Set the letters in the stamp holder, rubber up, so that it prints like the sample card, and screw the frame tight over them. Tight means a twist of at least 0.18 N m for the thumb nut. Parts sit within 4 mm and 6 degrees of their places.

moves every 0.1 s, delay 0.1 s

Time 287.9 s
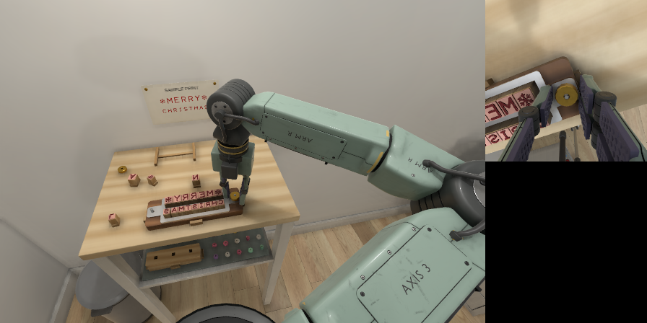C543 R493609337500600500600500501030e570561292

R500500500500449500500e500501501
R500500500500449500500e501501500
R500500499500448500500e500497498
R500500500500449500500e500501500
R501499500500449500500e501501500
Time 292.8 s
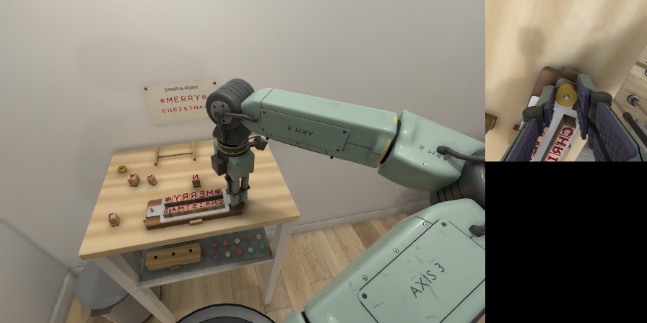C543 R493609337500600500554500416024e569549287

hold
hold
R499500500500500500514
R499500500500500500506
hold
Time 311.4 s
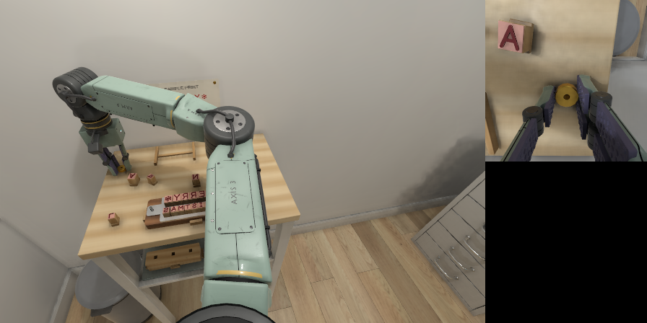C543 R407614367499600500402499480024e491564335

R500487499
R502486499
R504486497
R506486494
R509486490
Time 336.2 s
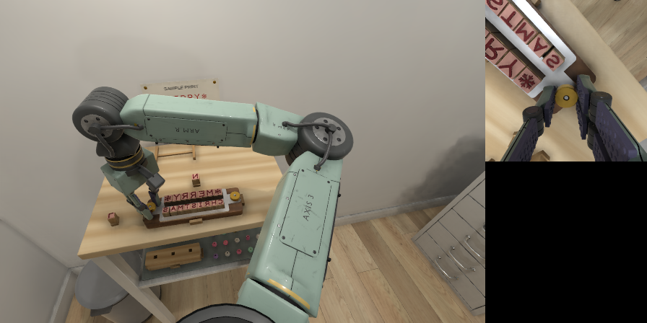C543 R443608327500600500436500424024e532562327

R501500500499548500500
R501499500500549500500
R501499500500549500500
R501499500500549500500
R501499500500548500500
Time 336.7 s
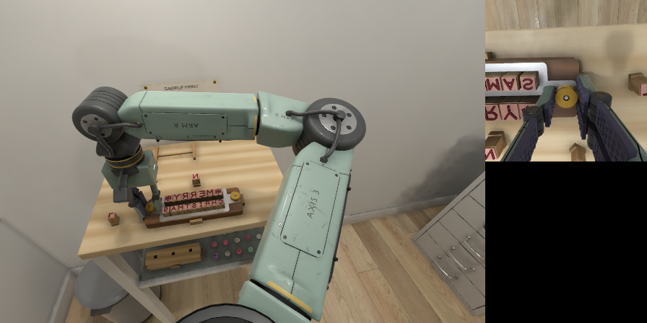C543 R443608327499600500401499512024e533553324

R501499500500549500500e500488496
R501499500500550500500e500495499
R501500500500549500500e500496499
R501500500499549499500e500501500
R501499500499547499500e500498499
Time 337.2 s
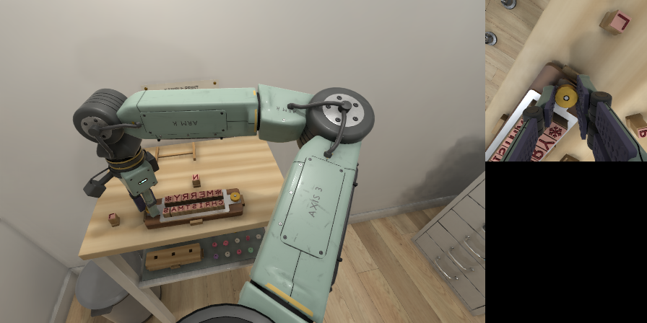C543 R443609327499600500441499581024e533550323

R501500500500539500500e500498499
R501500500501528500500e501506502
R502500500500514500500e500509503
Re500505502
R502500499500501499500
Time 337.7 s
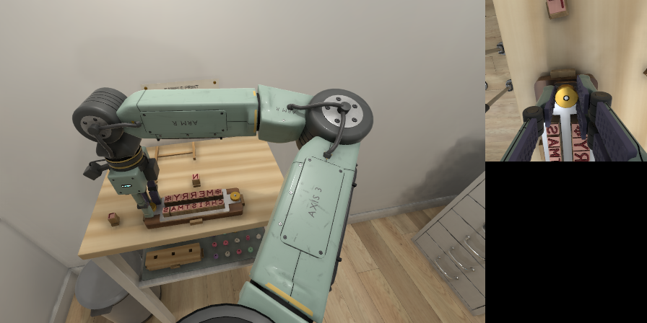C543 R442609327499600500490500599024e534552323

R501500499500500499500
hold
hold
R502500500500499499506
hold
hold
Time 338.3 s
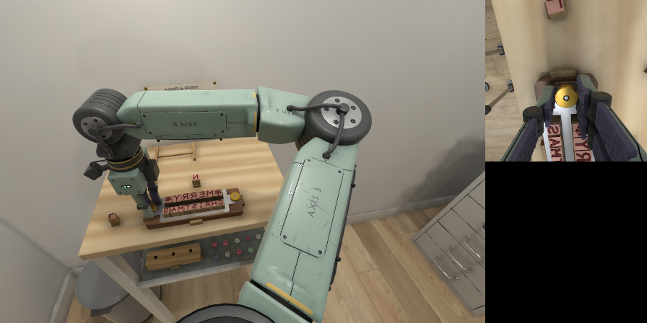C543 R443609327500600500490500599025e533552323

hold
R499499500500496500500
R499499500500485500500
R500500500500473500500
R500500501500462500500
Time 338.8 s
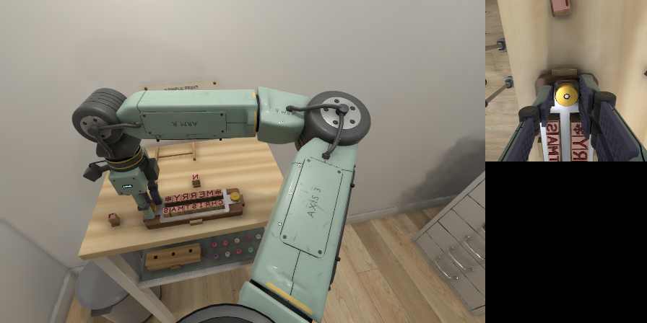C543 R443609327500600500475500597030e533554324

R500500501500454500500
R500500500500452500500
R500500500500452500500
R500500500500452500500e498509503
R500501500500452500500e500499500
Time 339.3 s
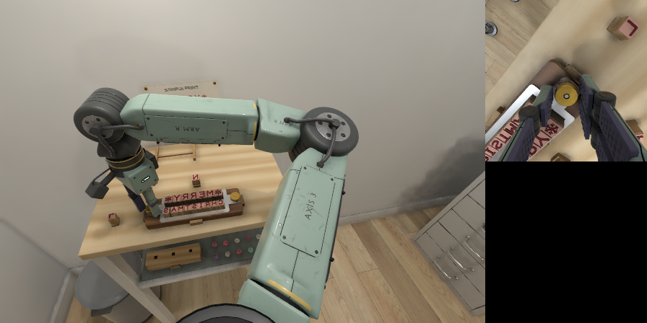C543 R443609327500600500410500545030e532562327

R500500500501451500500
R500500499501451500500e499503501
R500501500500452500500e500497499
R500500500500452499500e499502501
R500500500500452500500e499502500
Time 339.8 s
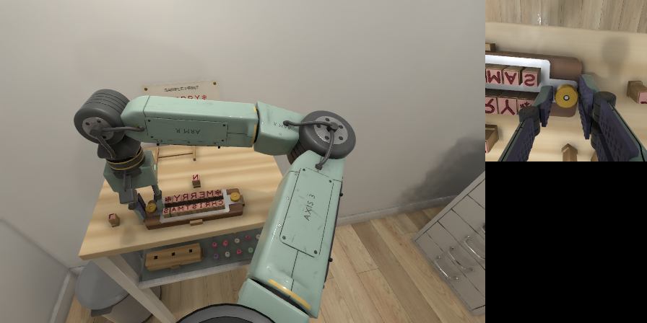C543 R443609327500600500410500457030e532563327

R500500500500454500500e501497499
R500499500500463500500e500498499
R500500500500475500500e499503501
R500501500500487500500
hold
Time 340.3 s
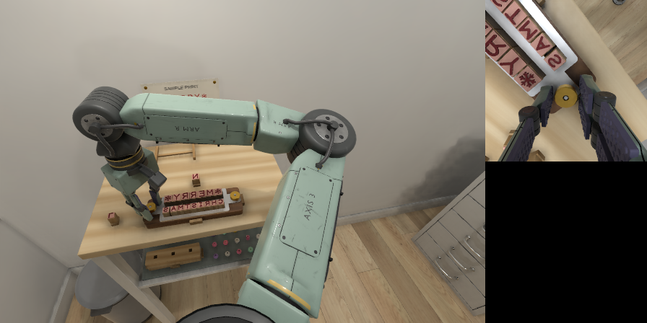C543 R443609327500600500456500410030e532563327

hold
R500500500500501500492
hold
hold
hold
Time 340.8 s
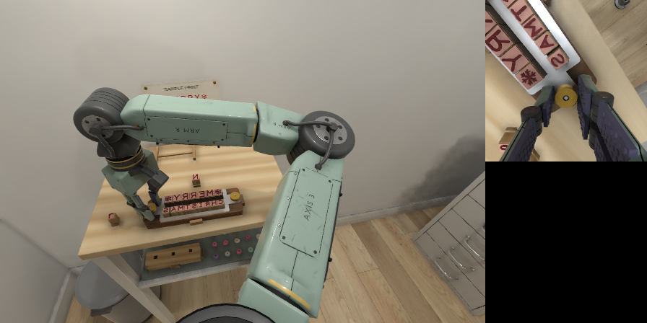C543 R443609327500600500456500410024e532563327

hold
R500500500500500500497
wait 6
R500501500500512500500
R500501500500525500500
R500501500500537500500
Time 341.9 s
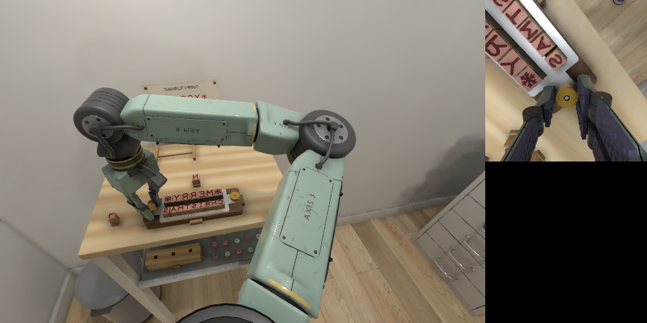C543 R443609327500600500435500424024e532561327

R500501500500545500500
R499500500500548500500
R499500500500548500500
R500500500500549500500
R500500501500550500500
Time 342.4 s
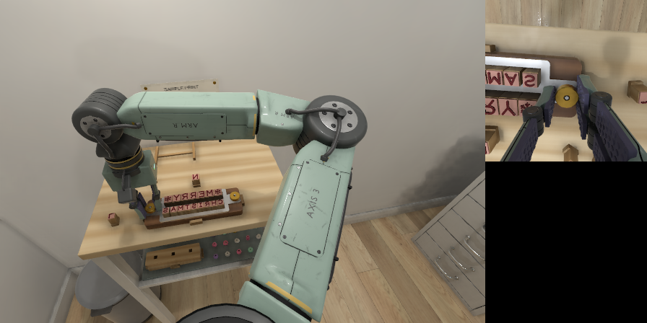C543 R443609327500600500400500494024e533552324

R500500501500549500500e500494497
R500500501500549500500e500497499
R500500500500548500500e500500500
R500500500500549500500e501501500
R500500500500549500500e501499499
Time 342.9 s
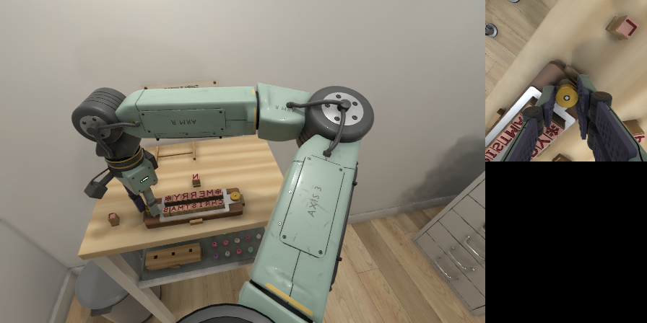C543 R443608327500600500433500574024e533550323

R500500500500548500500e500502501
R501500500500540500500e501501501
R501500500500528500500
R501500500500515500500
hold
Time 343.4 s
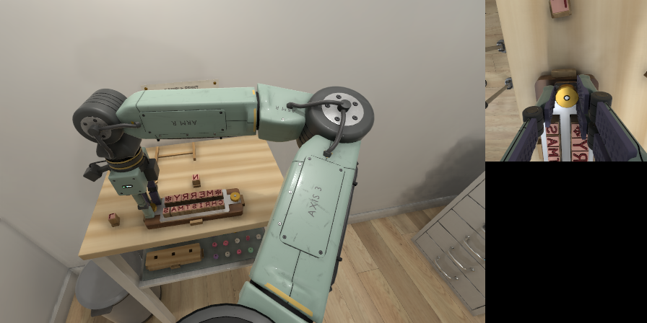C543 R443609327499600500489500599024e533549322

hold
R501500500500499500506
hold
hold
hold
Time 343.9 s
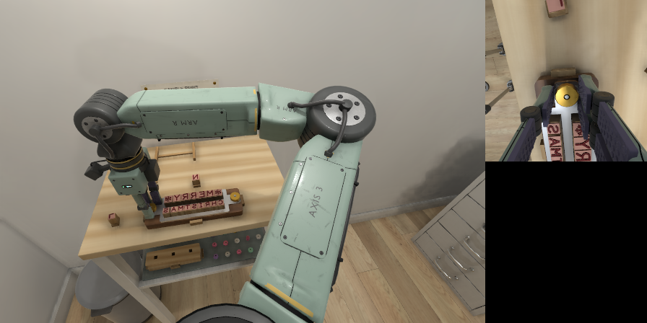C543 R443609327499600500489500599030e533549322

R500500500500498499500
R500500500500488499500
R500500500500476500500
R500500500500464500500
R500500500500455500500
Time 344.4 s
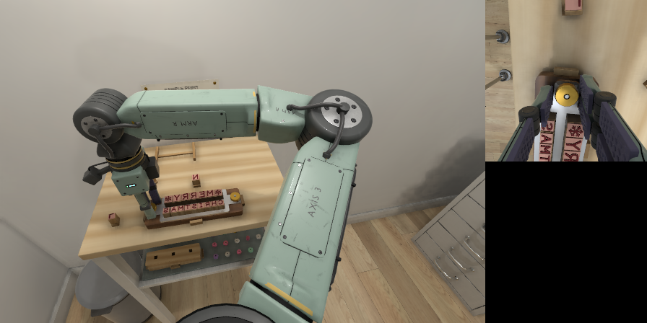C543 R443609327500600500458500591030e533553324

R499500500500452500500
R499500500500451500500
R500501500500451500500
R500501500500451500500
R500500500500452500500e499505501
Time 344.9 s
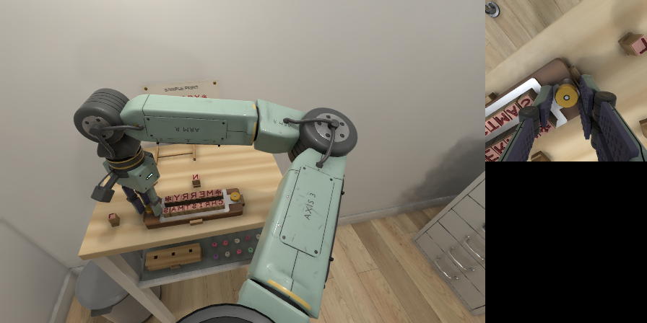C543 R443609327500600500401500513030e532563327

R500500500501451500500e500497499
R500499500501452500500e499502501
R500500499500452500500e500496499
R500501500500451500500e500497499
R501500501500453500500
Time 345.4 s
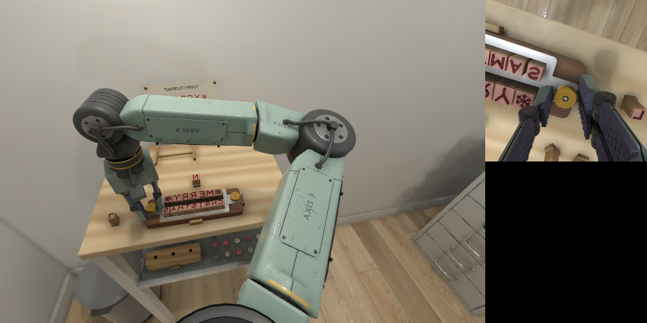C543 R443609327500600500422500437030e532561327

R500500500500461500500
R499500500500472500500
R500500500500485500500
R500500500
hold
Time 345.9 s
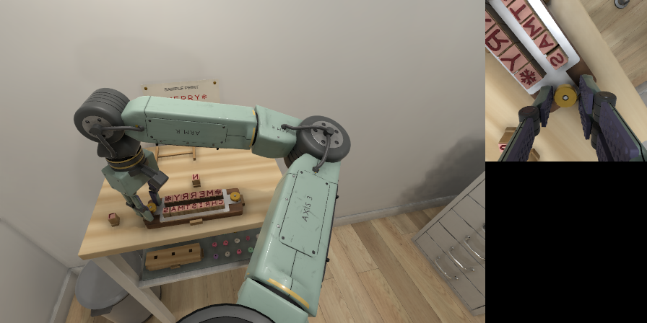C543 R443609327499600500457500410030e532566328

R500500500500501500492
hold
hold
hold
hold
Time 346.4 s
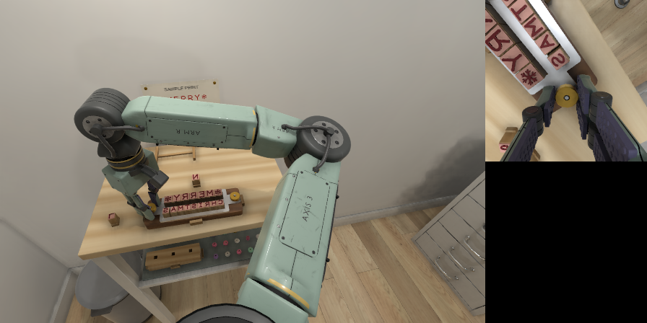C543 R443609327499600500456500410024e532566328

hold
R500500499500500500497
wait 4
R500500500500512500500
R500500500500525500500
R500500500500537500500
R500500500500544500500
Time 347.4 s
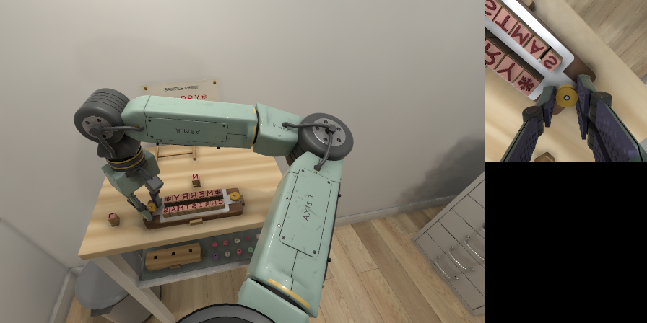C543 R443609327500600500429500429024e532563327

R500500500500548500500
R500500500500549500500
R500500500500548500500
R500500500500550500500e502479492
R500500500500549500500e501478491
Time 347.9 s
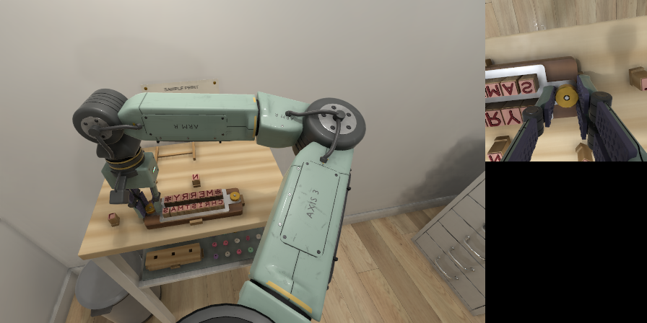C543 R443609327500600500401500512024e533553324

R500500500500548500500e501491496
R500500500499548500500e500500500
R501500500499548500500e501494498
R501500500500548500500e500499500
R500500500501548500500e500500500
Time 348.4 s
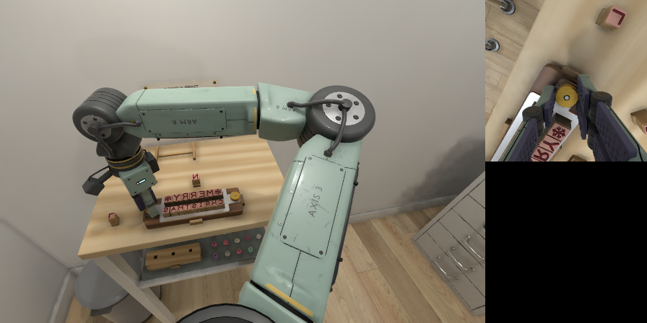C543 R443609327500600500449500586024e533550323

R500500500500538500500
R501499500500528500500e500498499
R501499500500516500500e500503501
hold
hold
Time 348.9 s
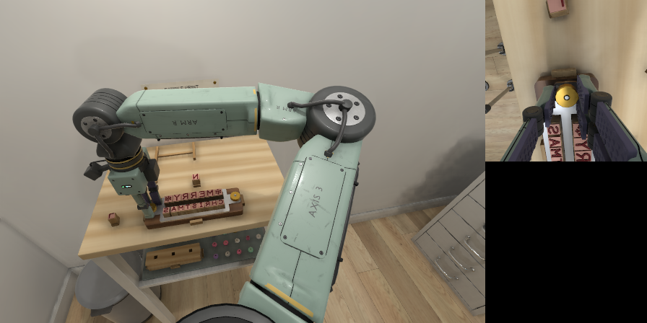C543 R443609327499600500490500600024e533550322

hold
R501499500500499500506
hold
hold
hold
R499501500500493499500
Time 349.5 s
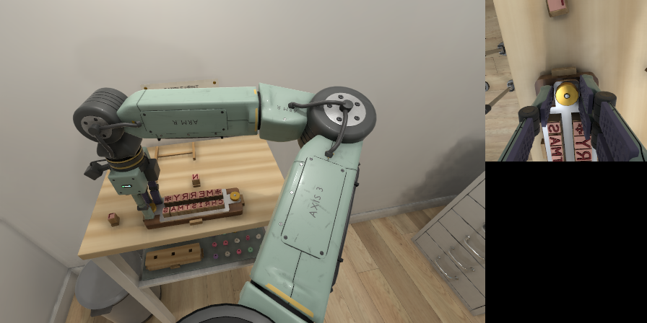C543 R443608327499600500489500599030e534550322

R499501500500482500500
R500500500500469500500
R500500500500459500500
R499500500500454500500
R500500500500452500500
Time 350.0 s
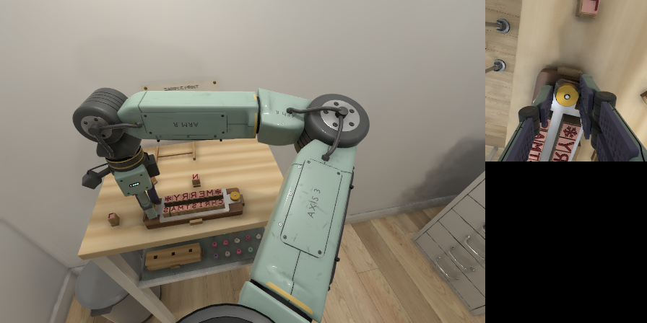C543 R443609327500600500442500581030e533556325

R501500500500452500500
R500500500501451500500
R499500500501452500500e497507503
R499501500500452499500e499497500
R500500500500451500500e499501500
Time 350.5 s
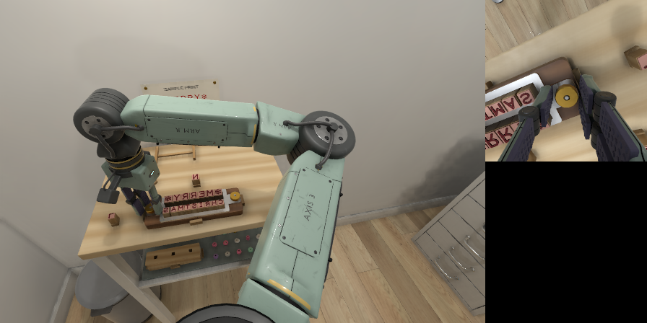C543 R443609327500600500400500505030e532562327

R500500500500451500500e501497499
R500500500500451500500e500497499
R500499500501452500500e499504502
R500500500500457500500
R500500501500466500500
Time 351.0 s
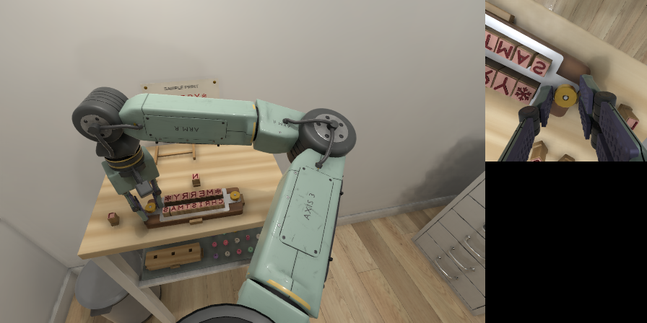C543 R443609327500600500434500425030e532564327

R500501501500479500500
R500500500500491500500
R500500500
hold
R500500500500500500492
hold
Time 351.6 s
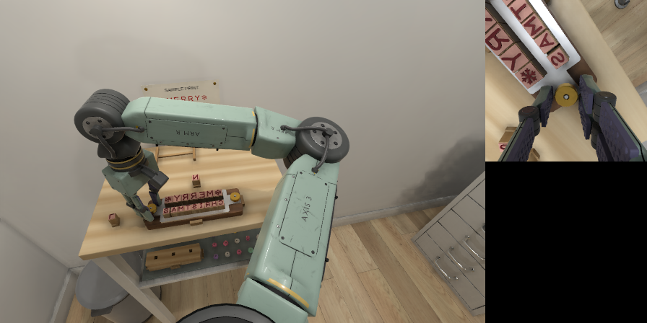C543 R443609327500600500456500410030e531566328

hold
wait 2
R500500500500500500497
hold
hold
R501500500500512500500
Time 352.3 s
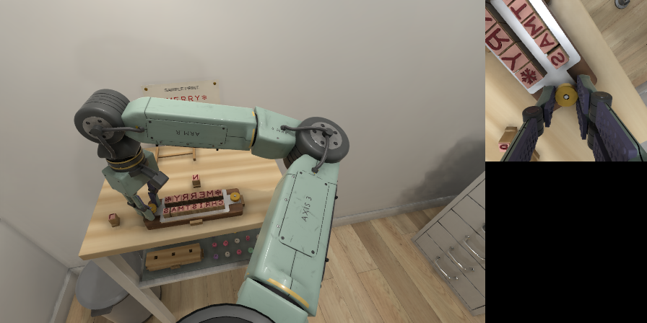C543 R443609327500600500456500410024e531566328

R501500500500526500500
R501500500500537500500
R501500500500545500500
R500500500500548500500
R500500499500549500500
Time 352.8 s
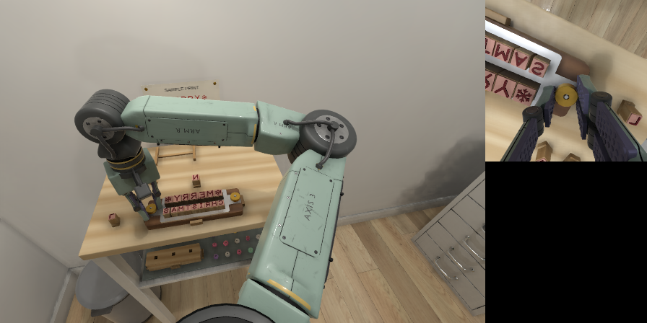C543 R443609327499600500409500458024e533560326

R500500500500549500500
R501500500499549500500e501479492
R501500500499548500500
R500499500500549500500e500484493
R500499500500548500500e499497499
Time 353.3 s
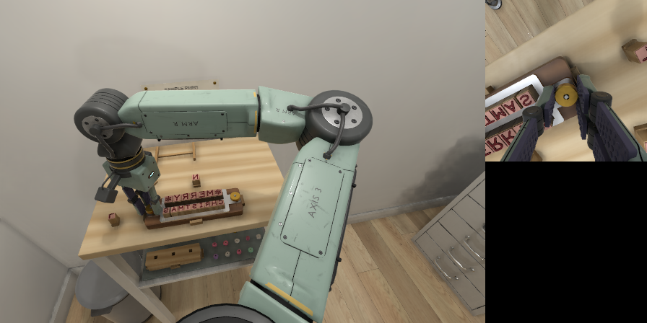C543 R443609327499600500412500547024e533550322

R500499500500548500500e499497499
R500499500500548500500e499502501
R500499499500548500500e499500500
R500499500500540500500e500495498
R500499500500529500500e500498500
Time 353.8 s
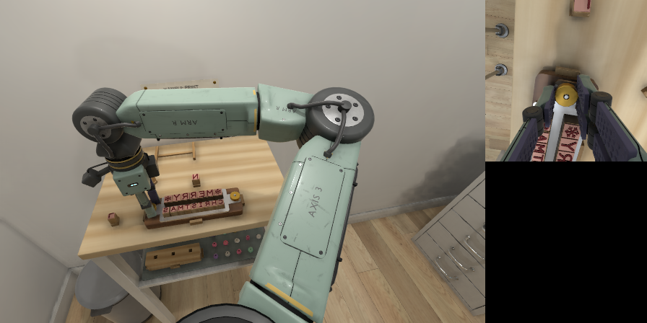C543 R443609327500600500477500597024e533549322

R500499500500514500500e500503502
R500500500500504500500
hold
hold
R500499500500500500506
hold
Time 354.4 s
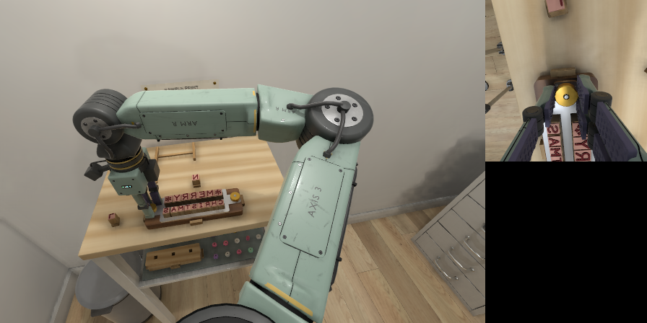C543 R443609327500600500489500599026e533550323

hold
hold
R500500500500494500500
R500500500500482500500
R500501500500469500500
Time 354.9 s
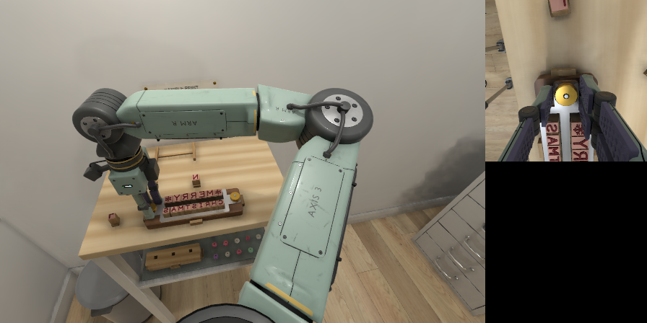C543 R443609327500600500477500597030e533552323

R500501500500459500500
R500501500500453500500
R500500500500452500500
R500500500500452500500
R500500500500451500500
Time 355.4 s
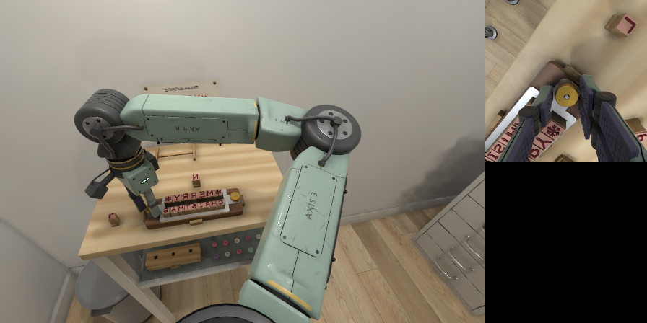C543 R443609327499600500408499540030e533561326

R499501500500450500500e498504502
R499501500501452499500e498497500
R500500500501452500500e498504501
R500499500500451500500e500499500
R500499501500451500500e500496499
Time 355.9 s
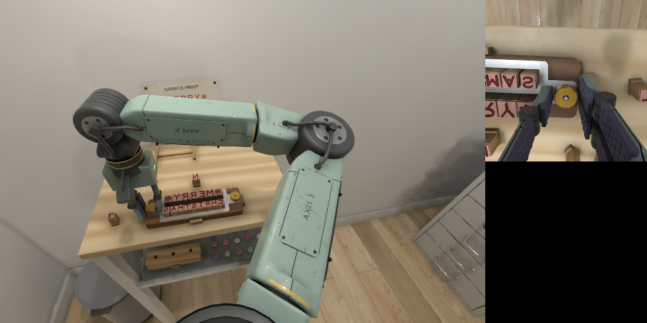C543 R442609327500600500408500461030e532563327

R500500500500451500500e499504501
R500500500500457500500
R500499500501467500500
R501500499501478500500
hold
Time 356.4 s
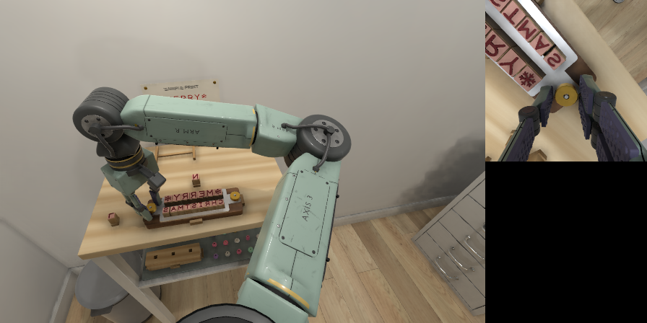C543 R443608327499600501455500411030e531566328

R500500500
hold
R500500500500500500492
hold
hold
hold
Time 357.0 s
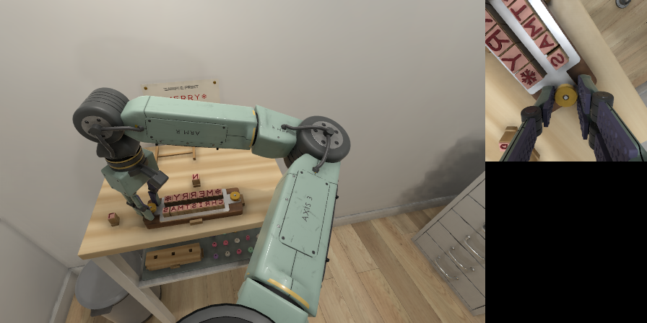C543 R443608327499600501456500410024e531566328

hold
R500500500499500500497
hold
hold
R500500500500512500500
R500500500500526500500
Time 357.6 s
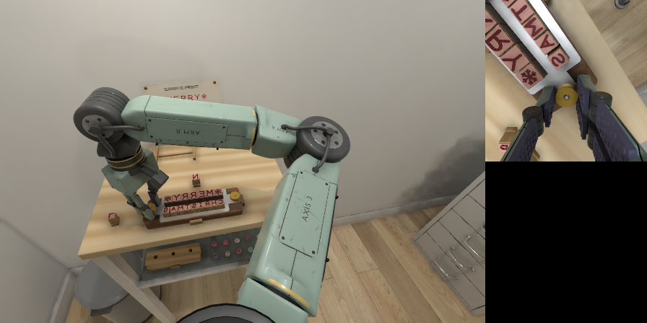C543 R443608327500600500455500411024e532565328

R500500500500538500500
R500500500500545500500
R500500500500548500500
R500500500500548500500
R500500500500549500500
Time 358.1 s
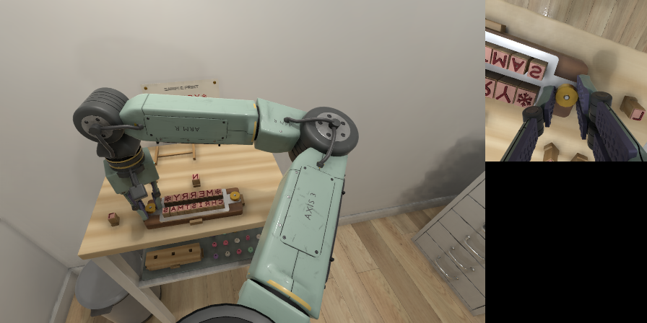C543 R443608327500600500406500467024e533558325

R500500501500549500500
R500500501500550500500
R500500500500549500500
R500500500500549500500e500494498
R501500500499548500500e500498499
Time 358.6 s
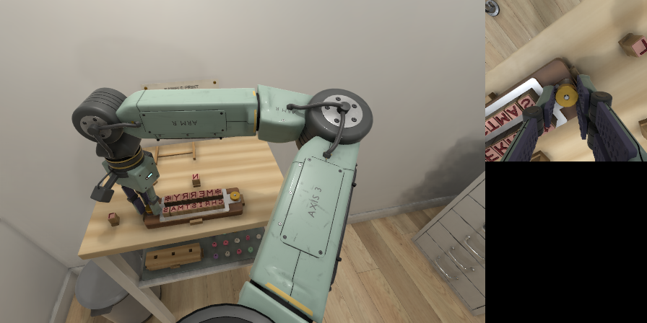C543 R443609327500600500416500555024e533550323

R501500501499549500500e500501500
R501500500500547500500e500502501
R501500500500539500500e500498499
R501500500500528500500
R501500500500515499500
